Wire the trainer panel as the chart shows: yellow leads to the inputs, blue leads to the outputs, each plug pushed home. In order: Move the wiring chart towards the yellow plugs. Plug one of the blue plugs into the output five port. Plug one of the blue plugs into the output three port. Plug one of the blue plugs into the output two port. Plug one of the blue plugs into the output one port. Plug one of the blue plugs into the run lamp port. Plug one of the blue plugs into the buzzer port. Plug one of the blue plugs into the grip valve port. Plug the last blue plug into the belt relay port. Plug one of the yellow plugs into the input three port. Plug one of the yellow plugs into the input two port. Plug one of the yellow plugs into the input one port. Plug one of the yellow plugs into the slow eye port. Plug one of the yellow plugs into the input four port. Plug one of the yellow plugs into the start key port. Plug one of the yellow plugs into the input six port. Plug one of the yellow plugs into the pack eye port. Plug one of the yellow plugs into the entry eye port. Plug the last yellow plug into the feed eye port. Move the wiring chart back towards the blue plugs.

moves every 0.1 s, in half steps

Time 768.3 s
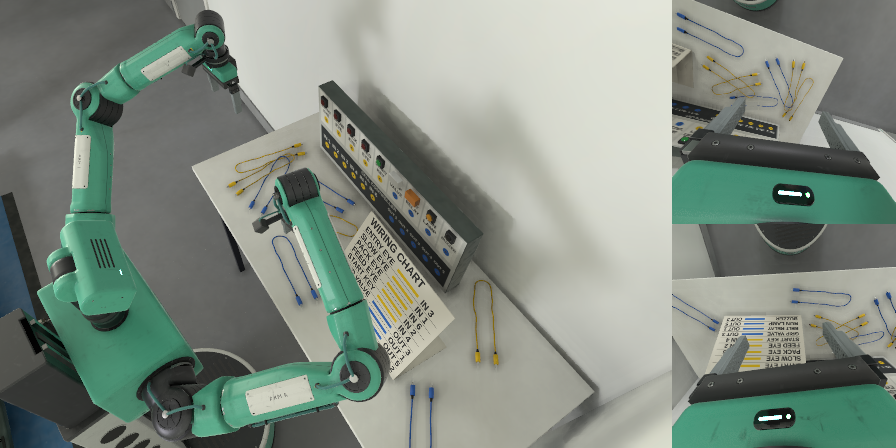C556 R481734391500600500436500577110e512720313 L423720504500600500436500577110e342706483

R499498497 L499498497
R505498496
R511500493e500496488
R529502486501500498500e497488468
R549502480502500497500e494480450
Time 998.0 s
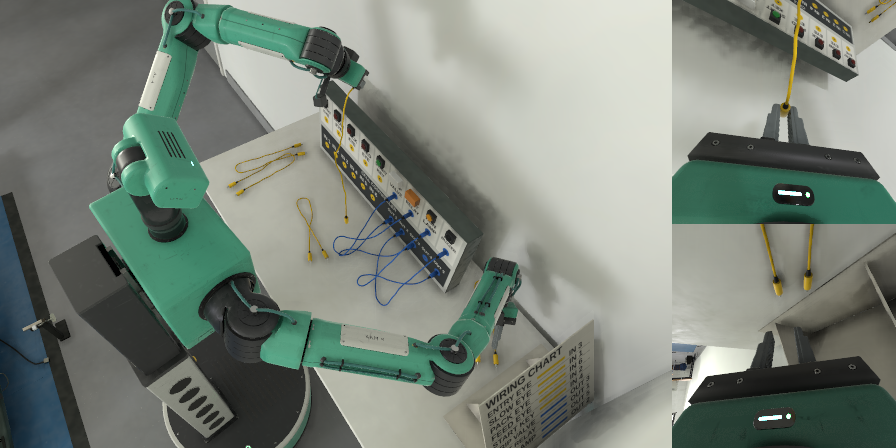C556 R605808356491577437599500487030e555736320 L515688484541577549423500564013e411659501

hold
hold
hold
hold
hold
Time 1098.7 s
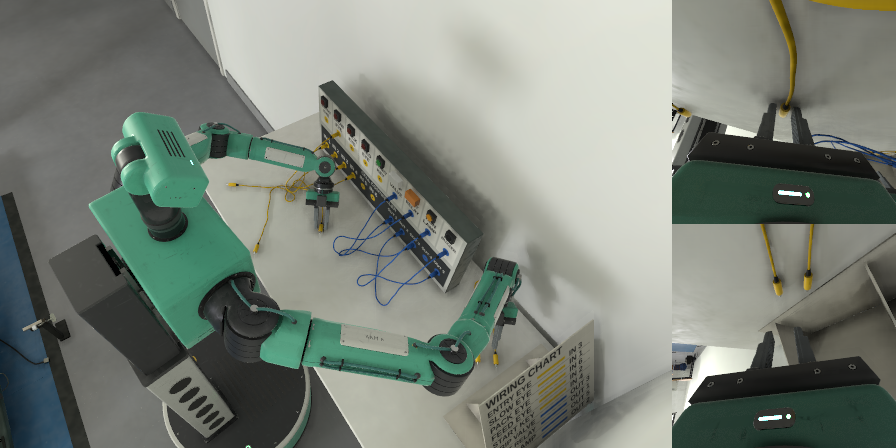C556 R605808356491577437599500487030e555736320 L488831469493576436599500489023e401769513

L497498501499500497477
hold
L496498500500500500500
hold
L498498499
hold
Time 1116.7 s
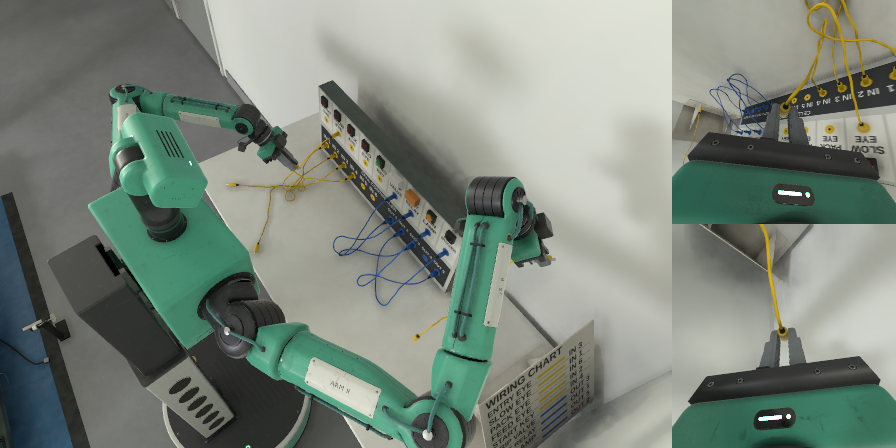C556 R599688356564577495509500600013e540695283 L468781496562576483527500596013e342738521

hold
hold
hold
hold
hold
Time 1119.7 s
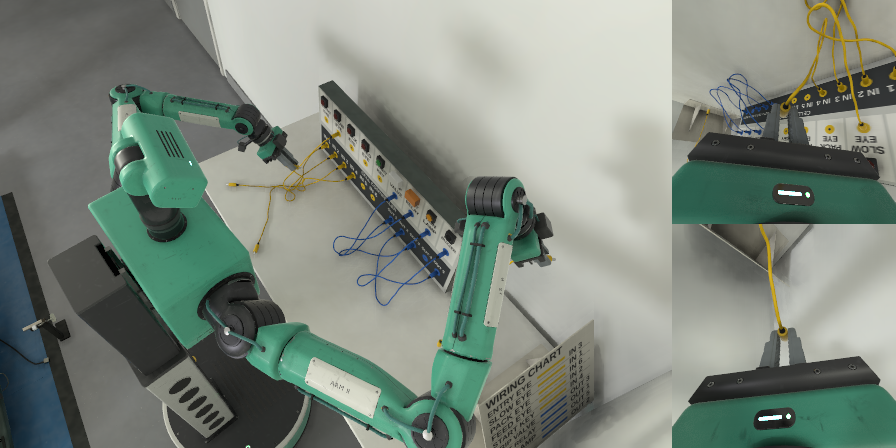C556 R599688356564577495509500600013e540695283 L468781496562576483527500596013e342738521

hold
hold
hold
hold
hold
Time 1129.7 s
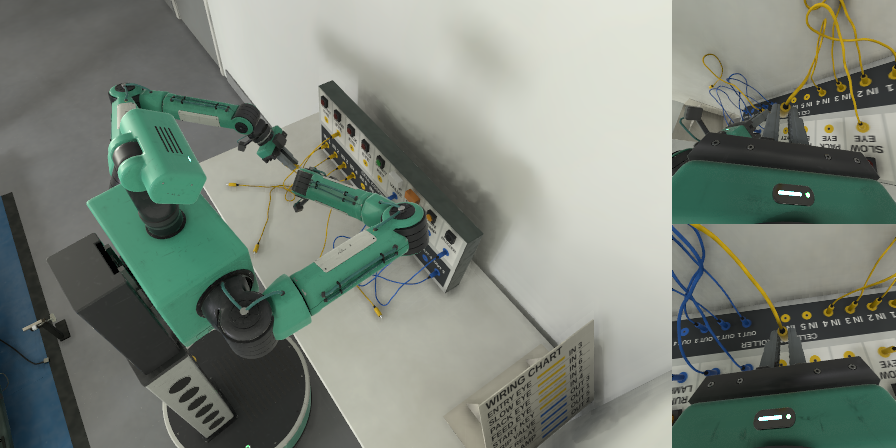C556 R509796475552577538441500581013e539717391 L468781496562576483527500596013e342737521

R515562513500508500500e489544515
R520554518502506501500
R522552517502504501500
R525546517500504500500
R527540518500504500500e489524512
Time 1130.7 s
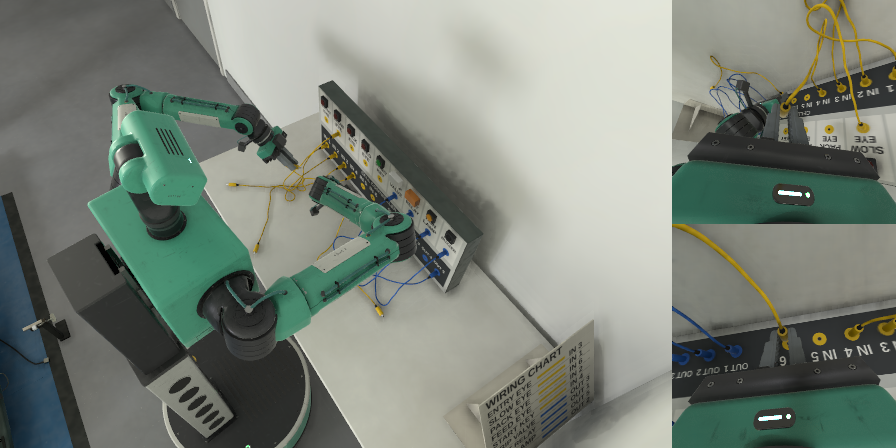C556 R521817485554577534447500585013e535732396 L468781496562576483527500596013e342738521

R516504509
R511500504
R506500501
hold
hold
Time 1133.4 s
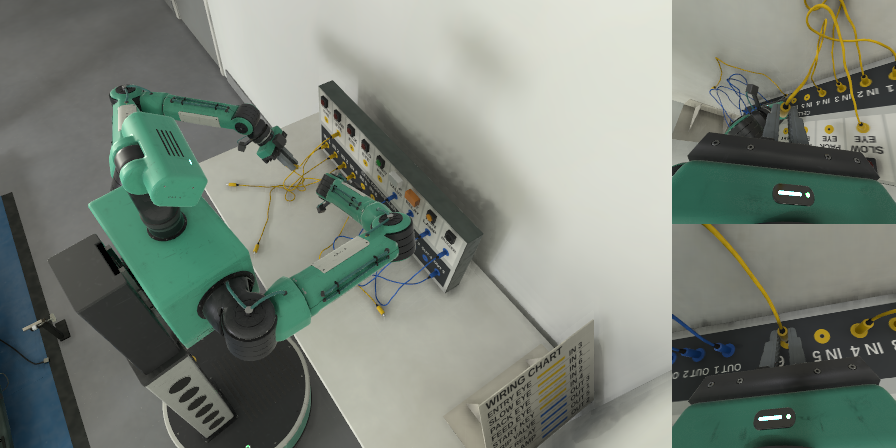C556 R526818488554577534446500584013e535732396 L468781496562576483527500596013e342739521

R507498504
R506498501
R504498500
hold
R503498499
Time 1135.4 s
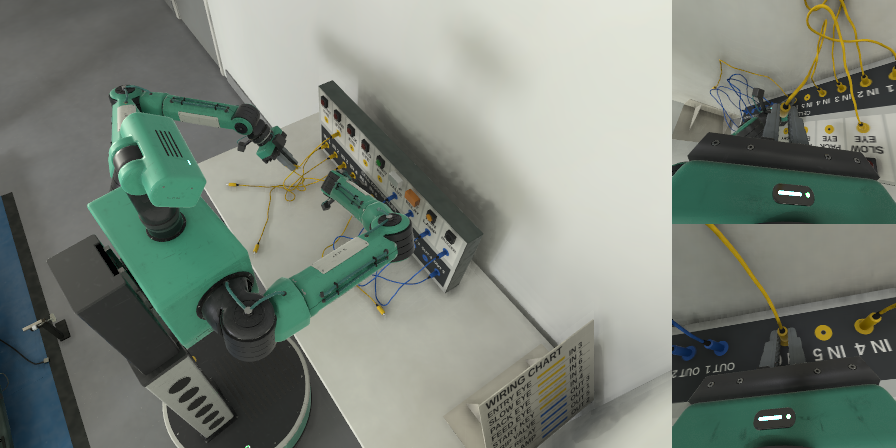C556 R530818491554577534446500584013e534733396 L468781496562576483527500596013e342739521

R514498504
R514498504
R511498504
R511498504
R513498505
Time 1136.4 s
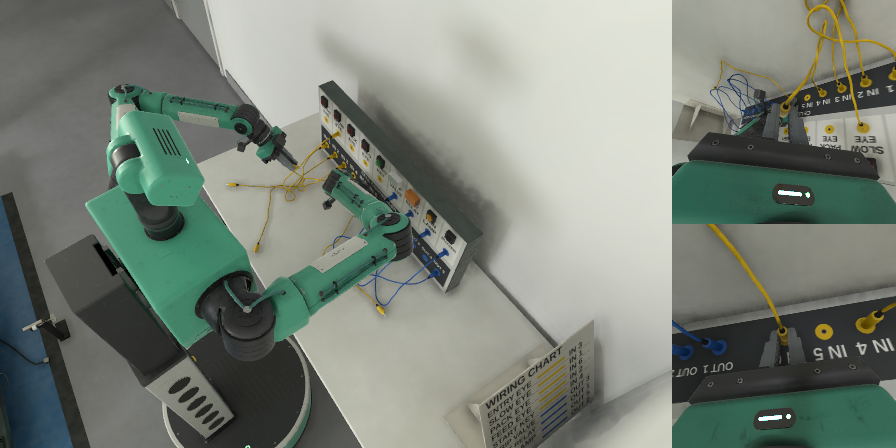C556 R531818492553577534446500584013e534733396 L468781496562576483527500596013e342738521

hold
hold
L498496496
hold
R502498497503500499500
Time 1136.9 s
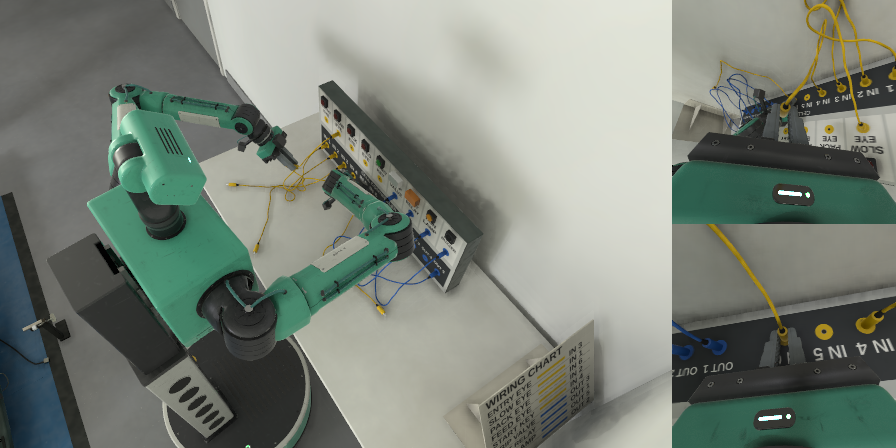C556 R531818492554577534446500584013e534733396 L468781496562576483527500596013e342738521

R500498496
R499498495
hold
hold
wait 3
R499498495500502500515
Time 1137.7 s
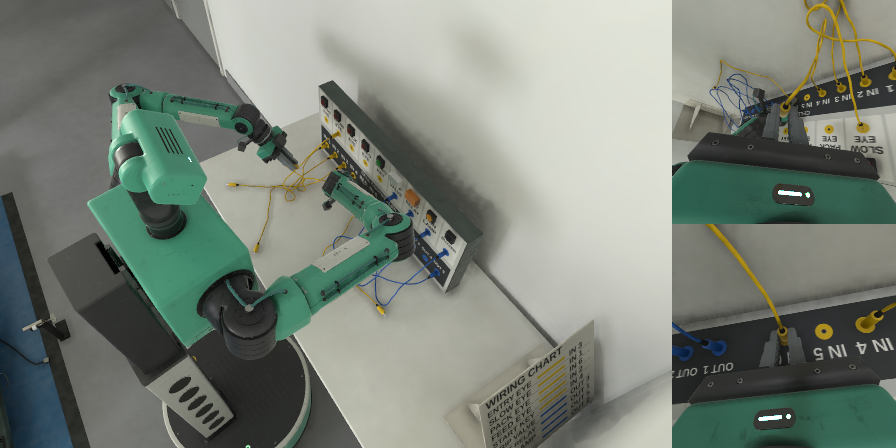C556 R531818492554577535446500584013e535733396 L468781496562576483527500596013e342738521

R499498495500502500514
hold
hold
hold
hold
hold
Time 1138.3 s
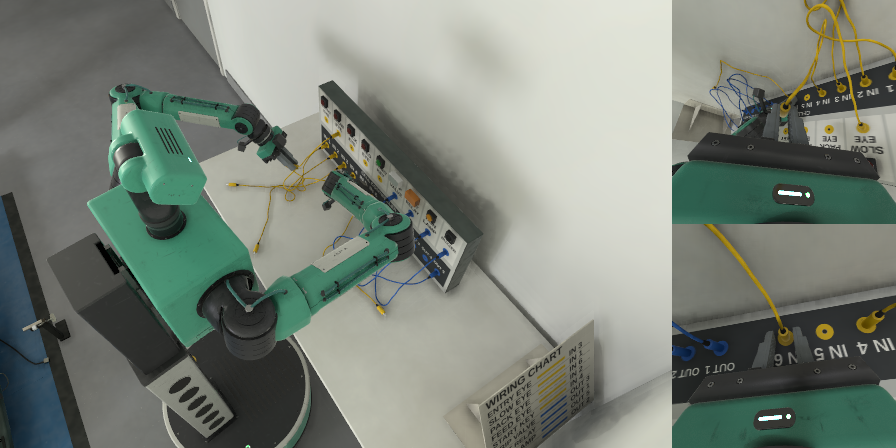C556 R531818491554577534447500585027e534733396 L468781496562576483527500596013e342738521

R496492495 Le503510502
R492484493
R484472488
R478458483501500498500
R464452475
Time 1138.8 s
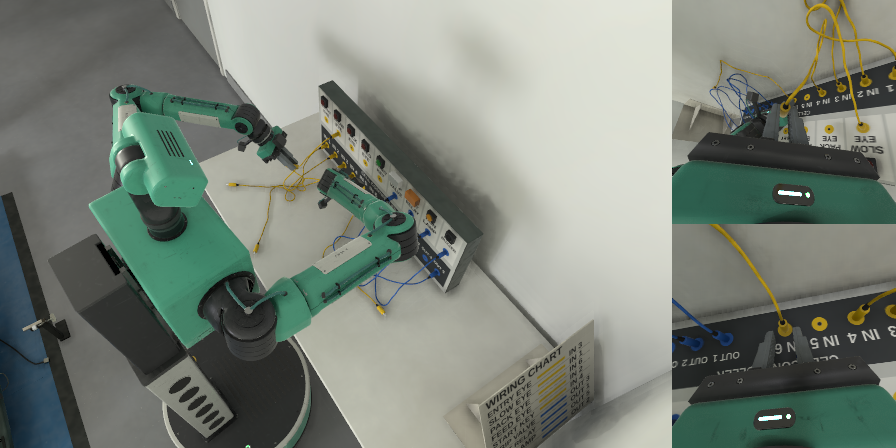C556 R527811489555576535446500584027e536731395 L468781496562576483527500596013e342739521

R456450468e506468497
R450452462
R448458458500500500503
R451464453499498502500e508476491
R458468445
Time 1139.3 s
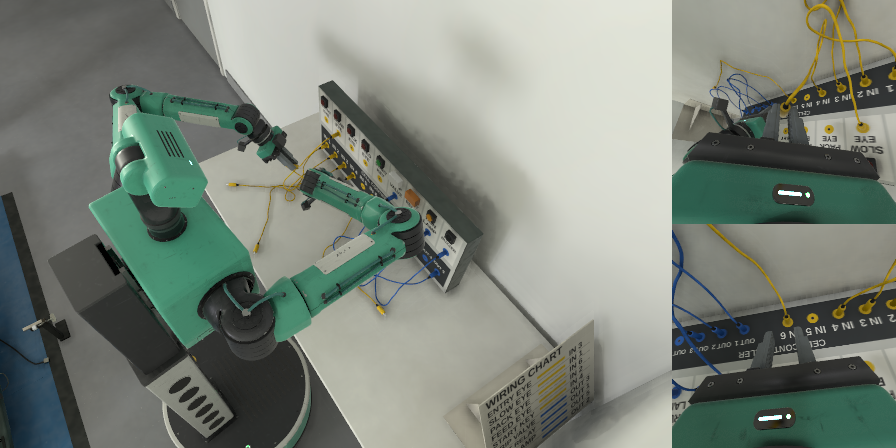C556 R514800478554577535445499584030e538723393 L468780496562576483527500596013e342739521

R464472438497496501495
R467480433496494502494e520486473
R472482428498494503500
R474484425498496503500e521484468 Le502502501
R480486426496496502500
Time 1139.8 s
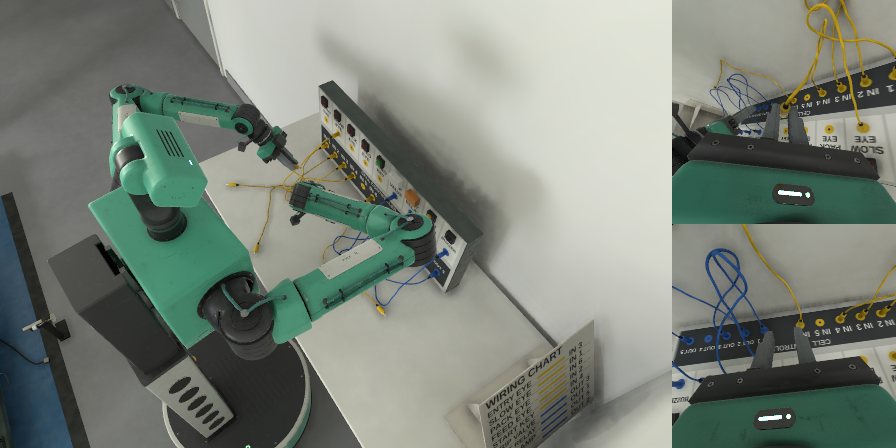C556 R506795460550578537442500581023e543718385 L468781496562576483527500596013e342739521

R486490428495494504490
R497498429497494505497
R510508430498496503500e526496448
R522516430496496502500
R527522433495496504500
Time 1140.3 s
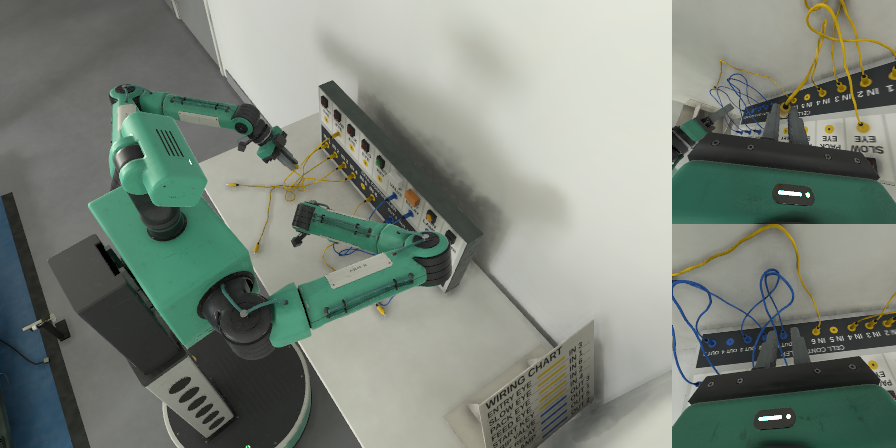C556 R508797442546581536438500578021e550717372 L468781496562576483527500596013e342739521

R530526432
R531528435498498503497e521506431
R527534442497496505500
R521542452
R514552469
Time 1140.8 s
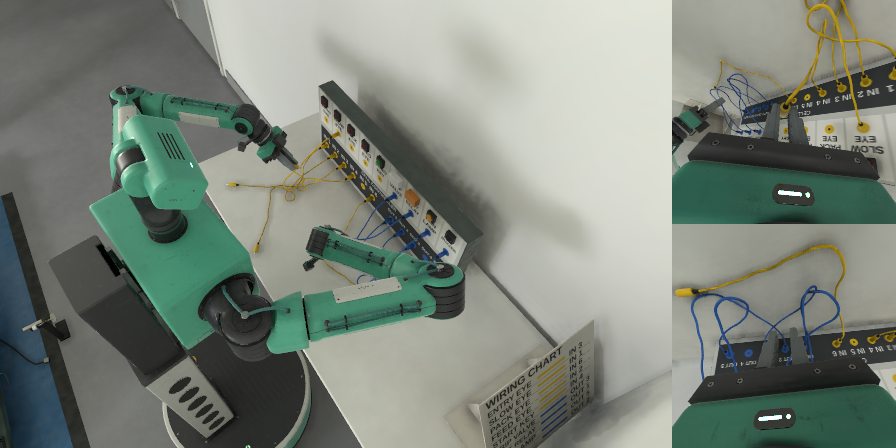C556 R515806428542583536436500577018e555720355 L468780496562576483527500596013e342740521

R508564482497500501500e500536496
R502570492
R499572497
R498568496e494546510
R499556497
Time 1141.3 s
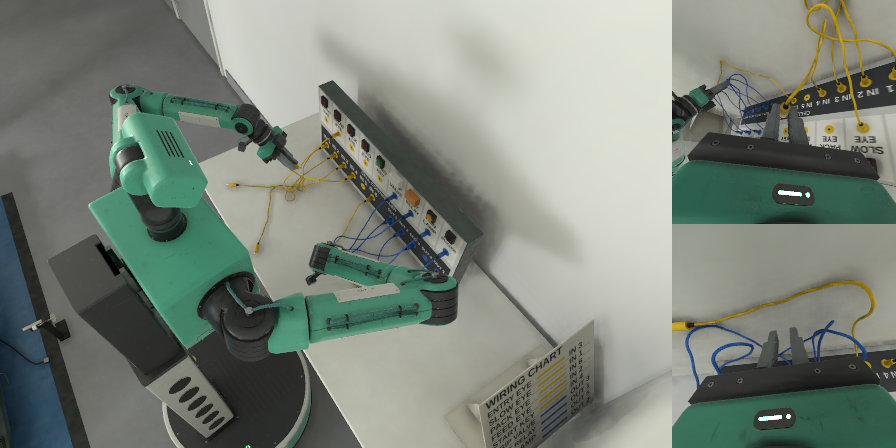C556 R515825427542584535436500577018e554732355 L468781496562576483527500596013e342739521

R499538497
R499522497
R498508499
hold
hold
hold
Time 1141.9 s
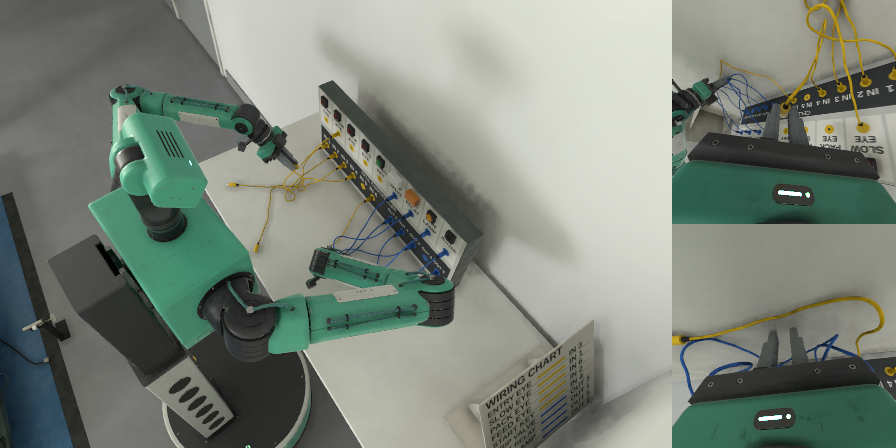C556 R515829427542584535436500577018e554737356 L468781496562576483527500596013e342739521

R499502495
R494506490502500501500
R487508486500498504500e499502497
R481506480497498505500
R476502477494498506500
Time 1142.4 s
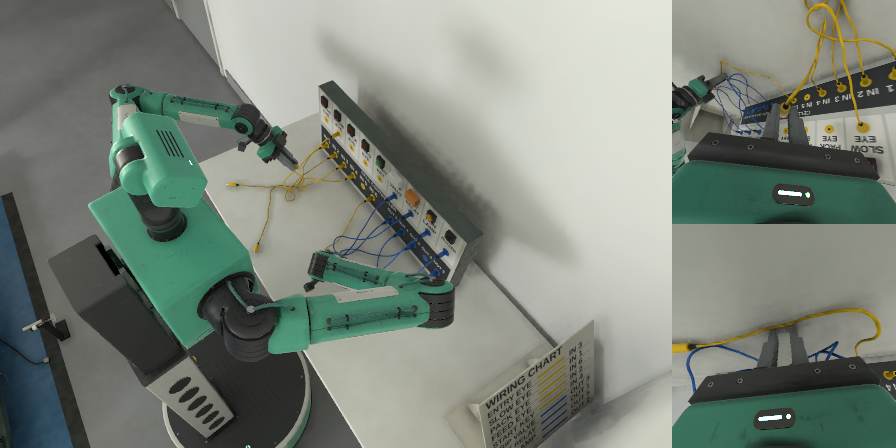C556 R512831424539585534435499576018e554737355 L468781496562576483527500596013e342739521

R474502473493498508500
R476500474492496509500
R476500474492496509500e501492498
R474500473492498509500
R475498476492498509500e502508485
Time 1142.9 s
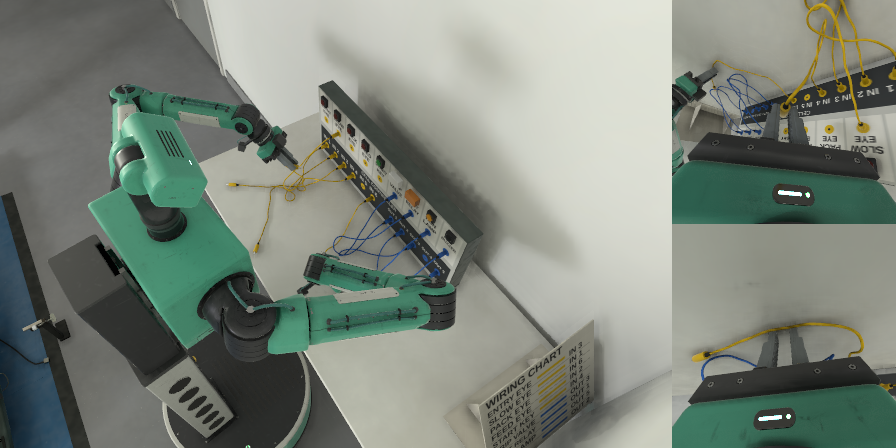C556 R506831418532590529433499574018e554737354 L468781496562576483527500596013e342739521

R476498474492498509500e502522473
R476500474493496508500
R476500474494496506500
R477500475495498504500
R476500474495498504500
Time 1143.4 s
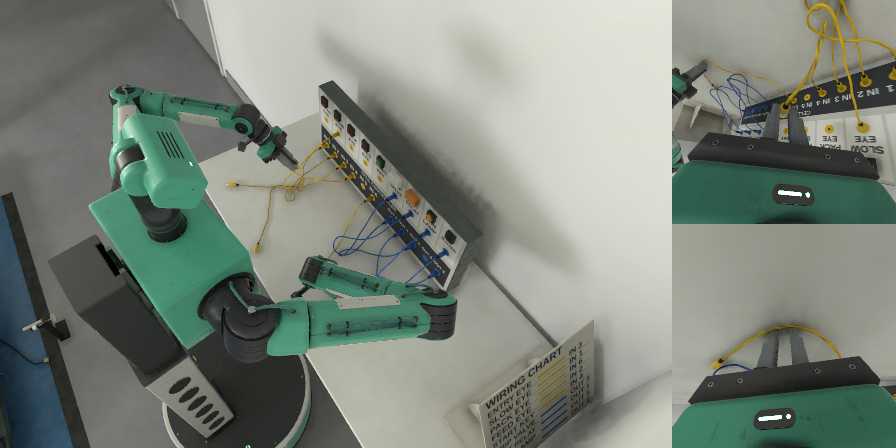C556 R500832412525594525431500573018e554740350 L468781496562576483527500596013e342739521

R476500474494498506500
R476498474494498506500
R477500475495496504500
R477500475495496504500
R476500474497498505500e500500500
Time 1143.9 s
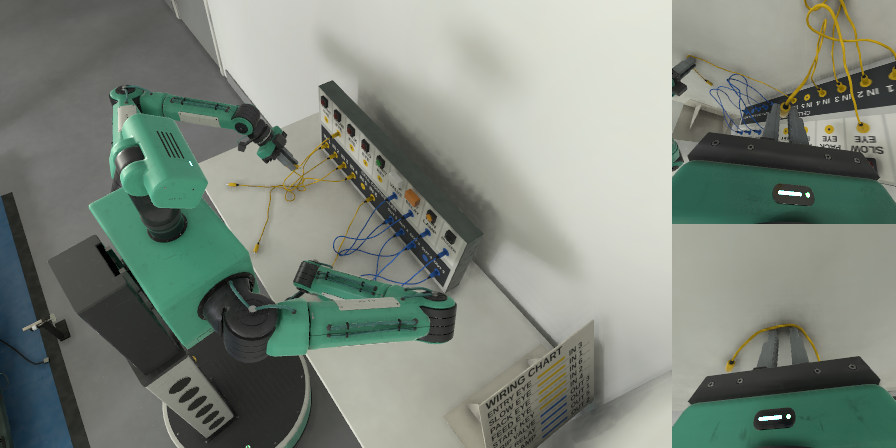C556 R493832405520596521429500571018e554742349 L468781496562576483527500596013e342739521

R476500474497498505500
R476500474495498504500
R481500477495498504500
R487500483
hold
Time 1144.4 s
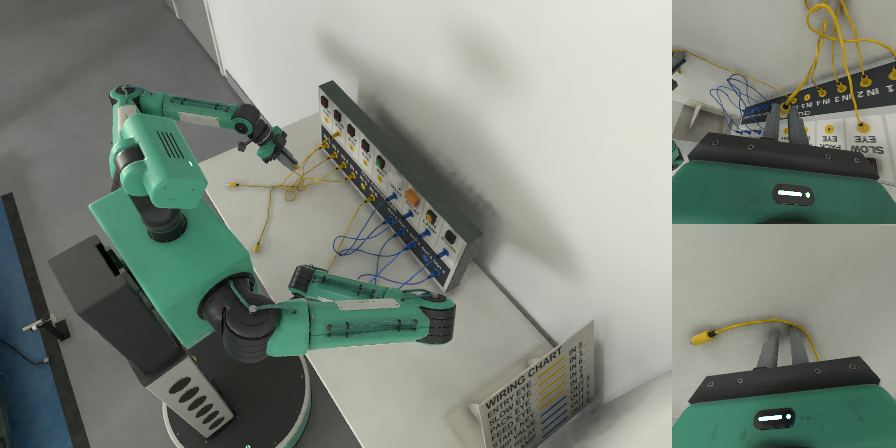C556 R489832401517597519428499570018e554743348 L468781496562576483527500596013e342739521

R498498496499500502500
hold
hold
hold
hold
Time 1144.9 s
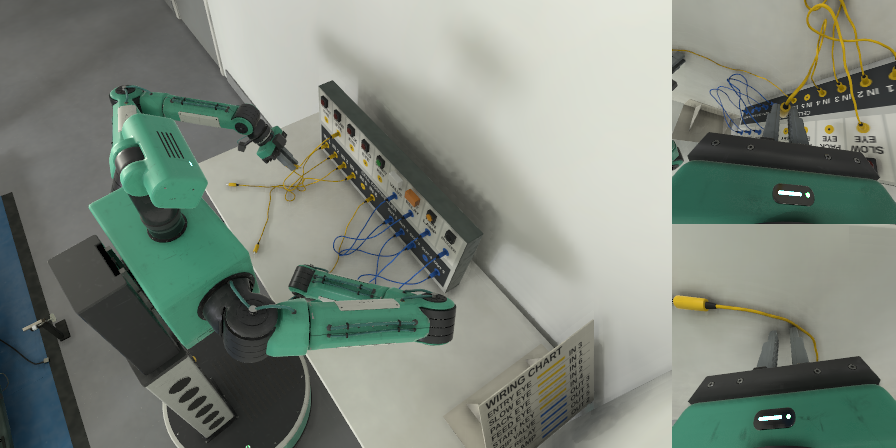C556 R489832401516597518428499570018e554743348 L468781496562576483527500596013e342739521

hold
hold
hold
R501494498
R501484498501500498505
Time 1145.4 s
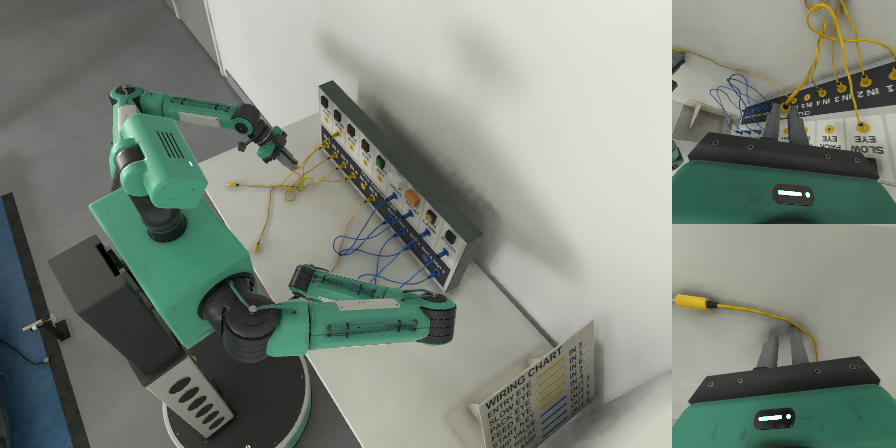C556 R489831401517597518428499570018e554743348 L468781496562576483527500596013e342739521

R503468499
R505454499500500500504e506462497
R514440496498500499500
R524430491498500499506
R537430480497502498500 L499498497
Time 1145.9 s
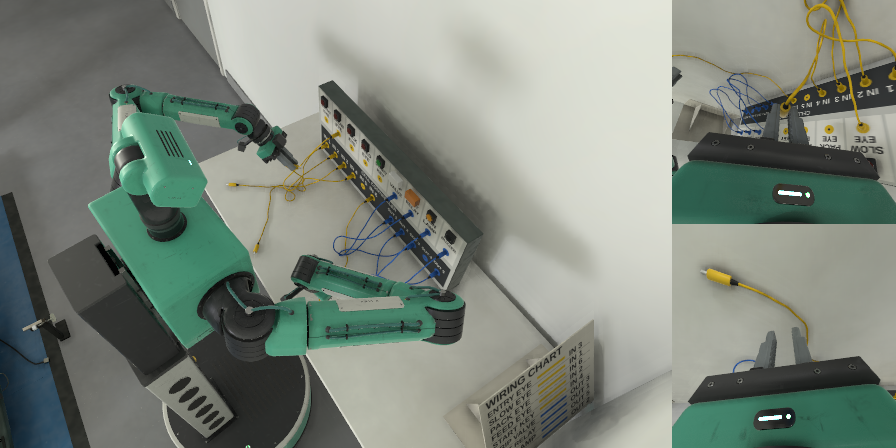C556 R493817400518597517428500570024e556733345 L468781496562576483527500596013e342739521

R547432471495504497500e511428441
R557438466493504496500
R564442461493504496500
R566444457491504495500
R568442458491504495504e487442410
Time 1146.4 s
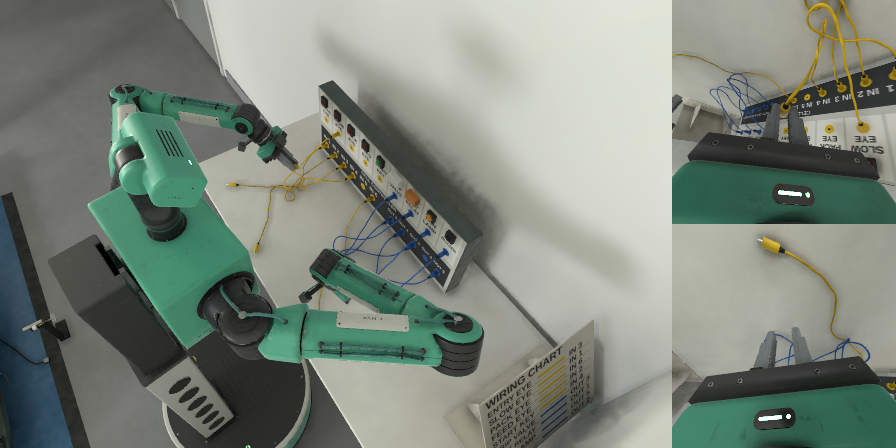C556 R509801390521597510431507572024e557715324 L468780496562576483527500596013e342738521

R564442461491504495500 L502498497500498500500
R562440460493504496500 L506498497500496500500
R560440456494504494500 L514498492500492500500
R563442455492504493500 L521498487502488501500
R563446458491504495500e469482426 L532496481502484501500
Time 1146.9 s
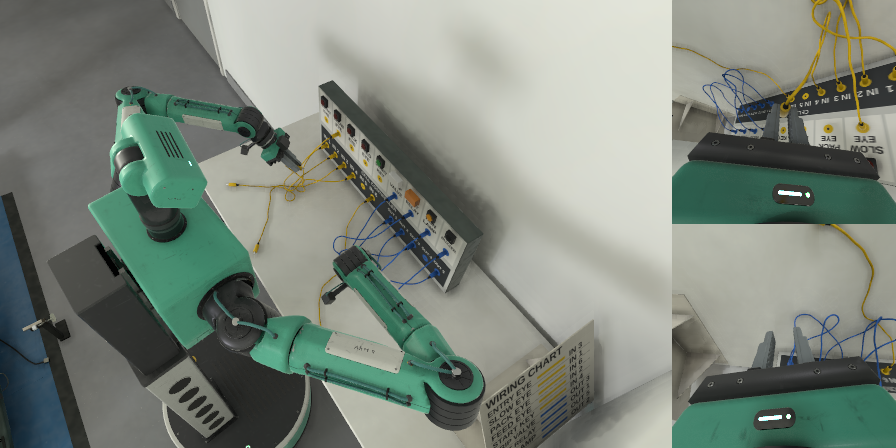C556 R526785380526597504434515574028e550706299 L472780494563577487520500598013e346741522

R565446459491504495503 L540496479500480500500
R565444459491504495500 L544498479500478500500
R562444460491504495500 L543498478500478500500
R564444461492504493500 L544498477500476500500
R565446459492504493503 L544498477501476498500
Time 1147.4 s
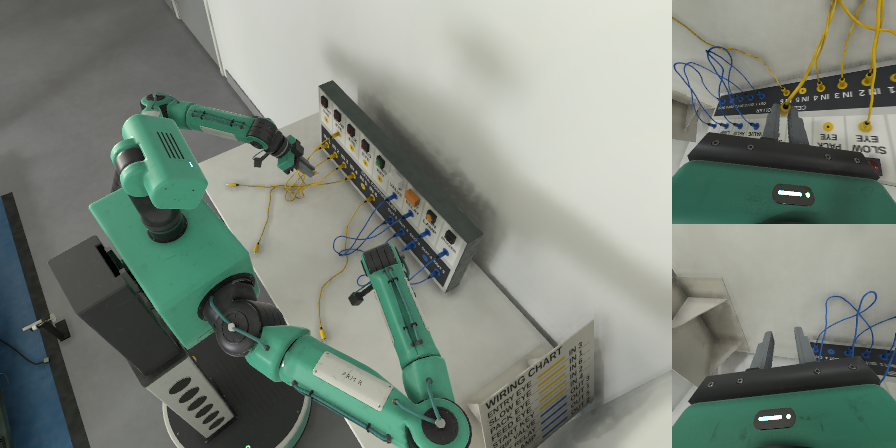C556 R543771369530595496437523574034e542706281 L484780488564577500499501600013e361749524

R570450459491504495500e478500466 L546498476501476498500
R573456461491506495500 L546498476502476501500
R578464464491506492500 L544498477502476501500
R582470466491506492504 L543498478500476500500
R584472466490504494500 L543496478500476500500
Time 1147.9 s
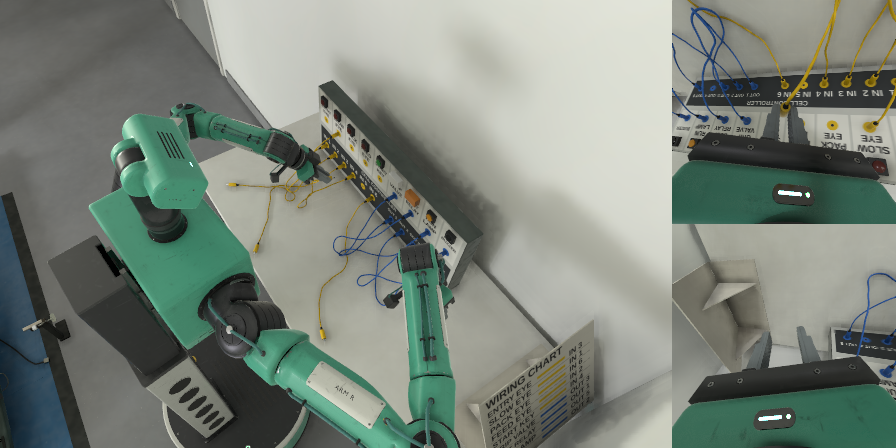C556 R564761360534593487442531575038e537708274 L496780483562577514478500597013e382757522

R584474466490504494500 L541498477501478498500
R583476467491506492500 L542500476501478498500
R582474469489506491503e506486510 L542500476500476500500
R582472469489506491500 L543498478500476500500e579508474
R585472468491504492500 L542498480500478500500
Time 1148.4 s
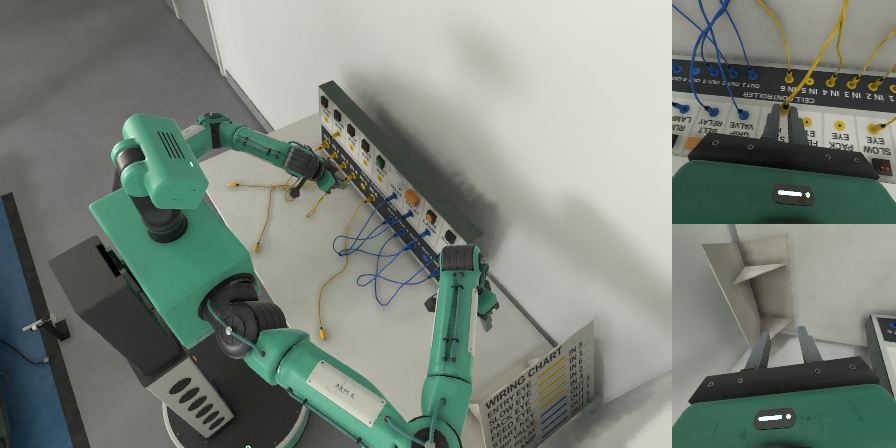C556 R588755351538590477448541574041e537706275 L508780477558577528457500590013e403762517

R583474467491504492500 L541502485500480500500
R579478467491506492503 L540506491500482500500
R576488468490504494500 L539508500501488498500
R572500468491502495500 L539512509501492498500
R563518467496502495500 L538518518
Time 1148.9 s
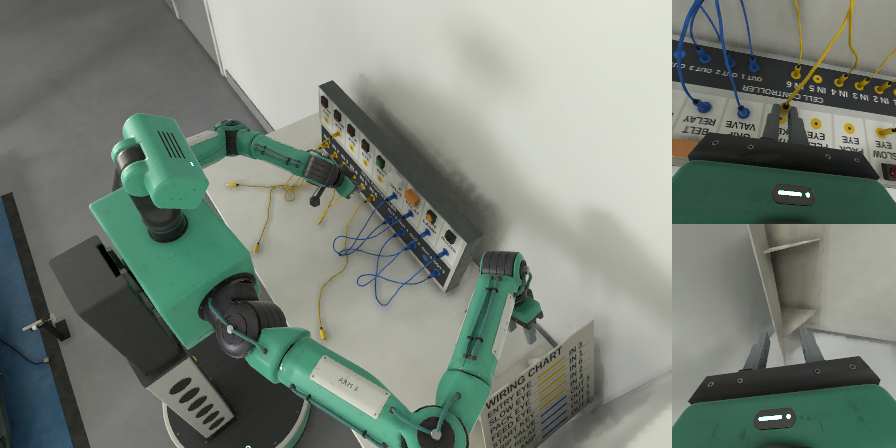C556 R609753342540586469452549573044e539704278 L520783476554577535446500584013e416763511

R557530468498502496500 L535518523500498500500
R544538472 L532514521
R533536480 L527508518
R520526486 L515504513
R509514492 L507500508
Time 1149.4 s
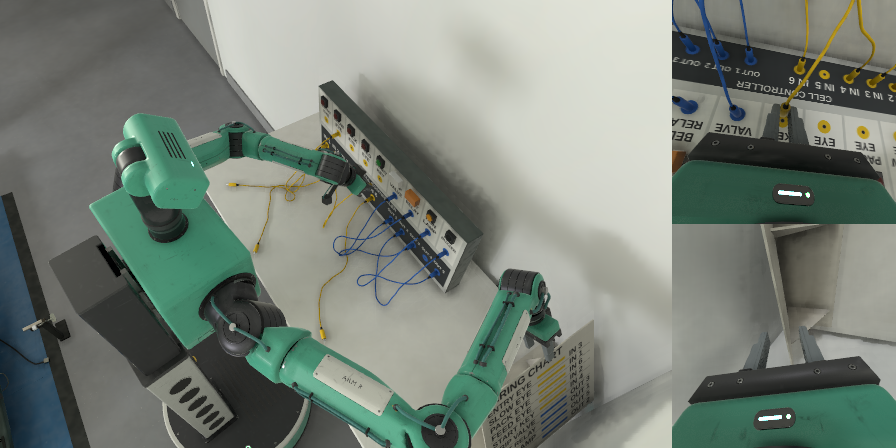C556 R619762336541585468453550573044e541707279 L527787481554577535446499584013e419764509

R502504497 L502498504e503494502
hold
L497498501
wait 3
R496496500
R494496503
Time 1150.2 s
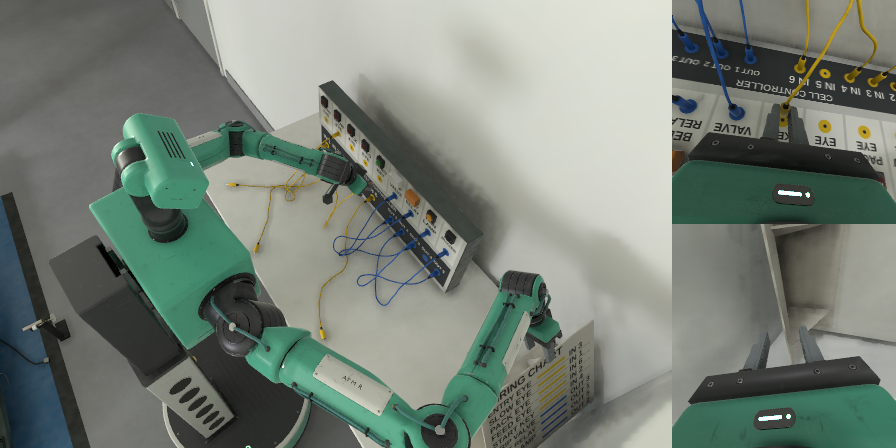C556 R620762336541585468453550573044e541707279 L528787481554577535446500584013e420763509

R494496503
hold
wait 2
L499498502
L501496505
L504496509
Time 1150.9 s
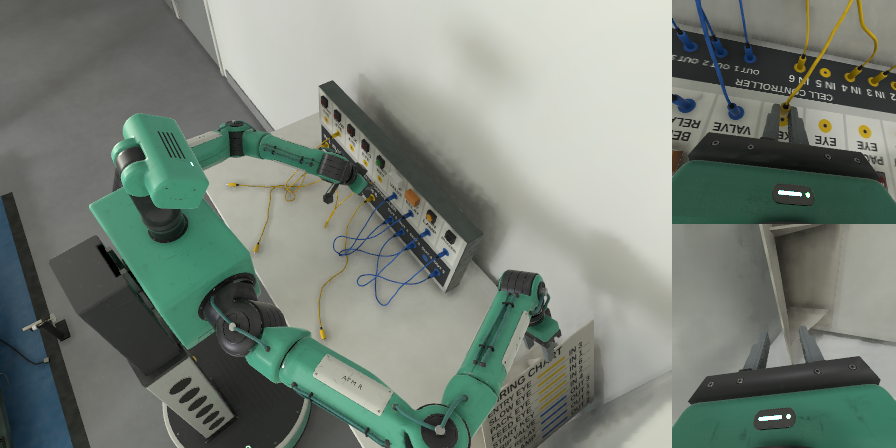C556 R619762336541585468453550573044e541707279 L528786482554577535446500584013e420763509

L503496511
L502496508
L503496506
L506498506
L506498506
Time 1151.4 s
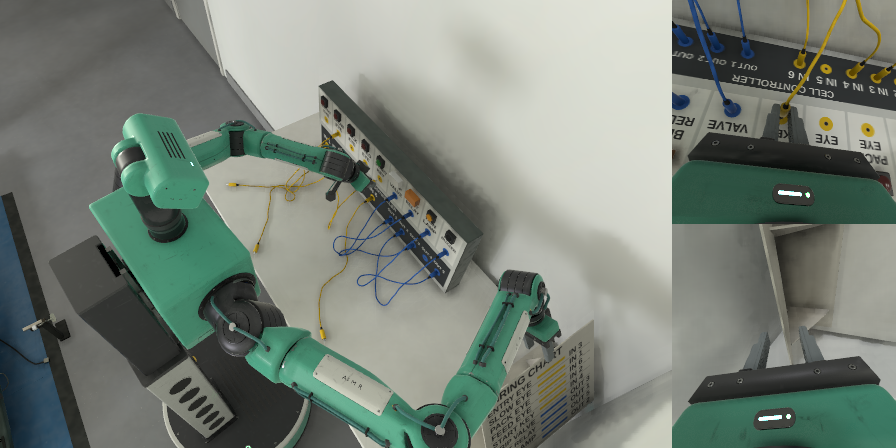C556 R619762336541585468453550573044e541707279 L530786484554577535446499584013e420763509

L505498503
L503496502
L501496503
L501498503
L501498503
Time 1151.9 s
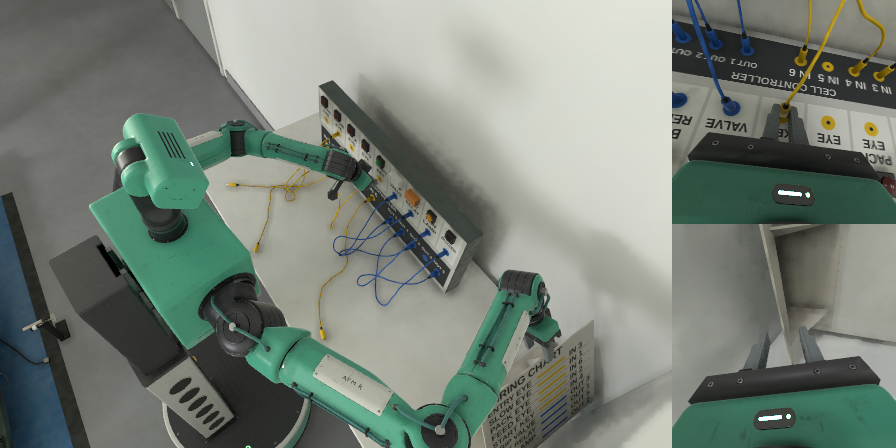C556 R619762336541585468453550573044e541707279 L531786485554577535446500584013e421762509

L501498503
L501498503
L502498504
hold
L501498503
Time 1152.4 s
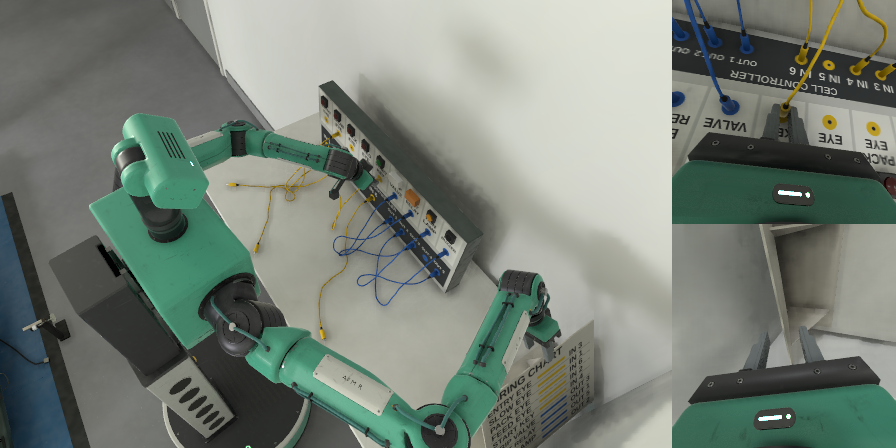C556 R619762336541585468453550573044e541707279 L532786485554577535446500584013e422762508

L502498504
L502498504
L502498504
L504498505
L506498506
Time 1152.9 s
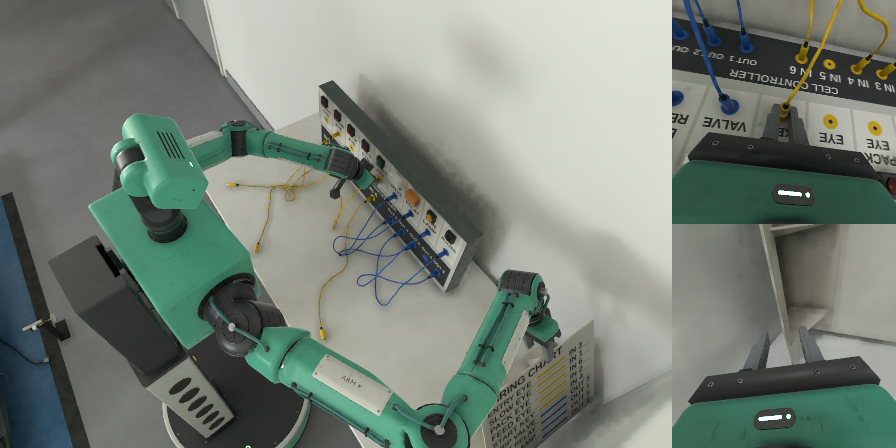C556 R619762336541585468453550573044e541707279 L533786486553577535446499584013e422762508

L506498506
L506498506
L508498507
L509498508
L509498508
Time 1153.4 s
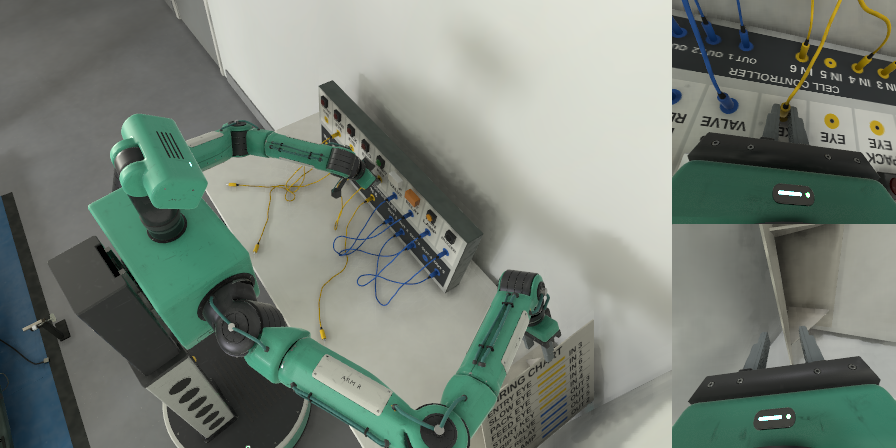C556 R619762336541585468453550573044e541707279 L534786486553577535446499584013e423762508

L508498507
hold
L508498507
L509498508
L511498509
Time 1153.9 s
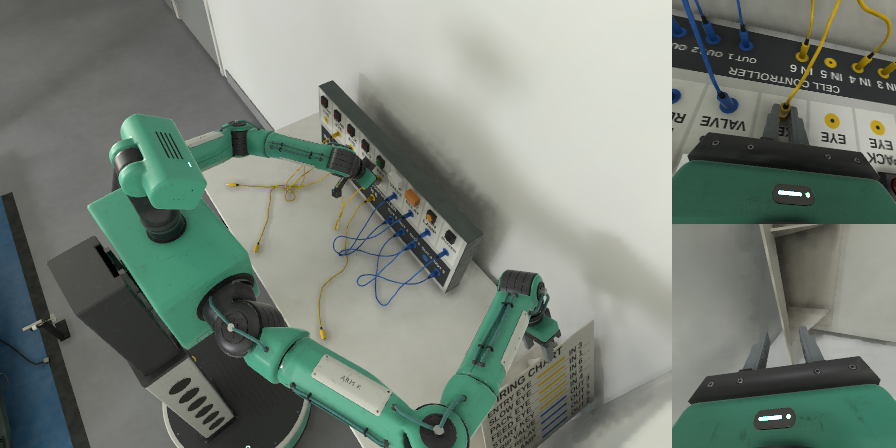C556 R619762336541585468453550573044e541707279 L534786486553578534446499584013e423762508

L499500502500500500500
L499498502501500498500
hold
hold
hold
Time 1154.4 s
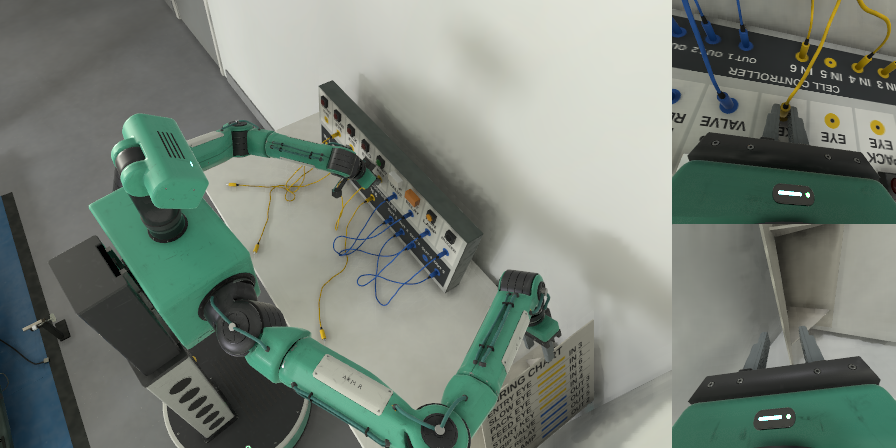C556 R619762336541585468453550573044e541707279 L534786486553578535446499584013e423762508

hold
L498498499500502496500
L497498498
hold
L495498497500500500500
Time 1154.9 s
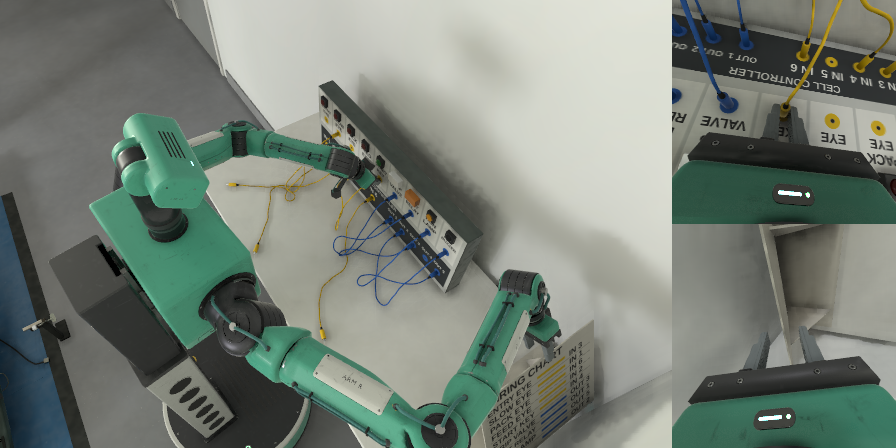C556 R619762336541585468453550573044e541707279 L534786486554577535446500584013e422762508

hold
hold
hold
L496498500500500500500
hold
hold
hold
L497498501
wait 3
L497498501500500500515
L497498501500500500514
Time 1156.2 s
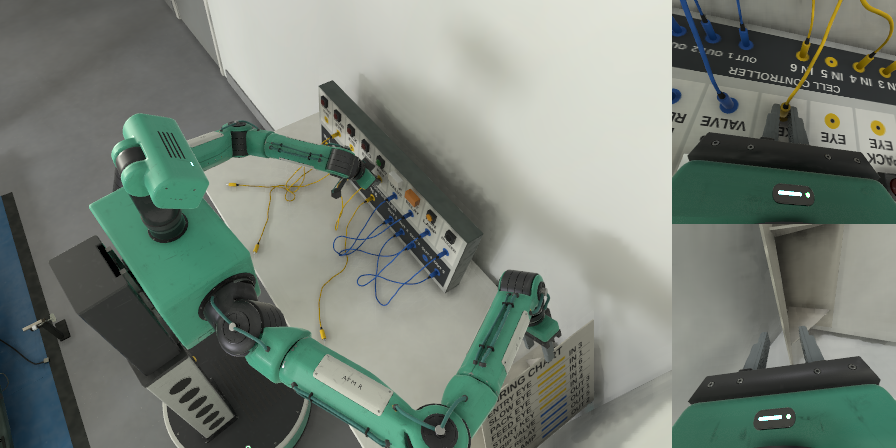C556 R619762336541585468453550573044e541707279 L534786486554576535446500584021e422762508

hold
hold
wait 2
L491490495
L484480491
L474466485
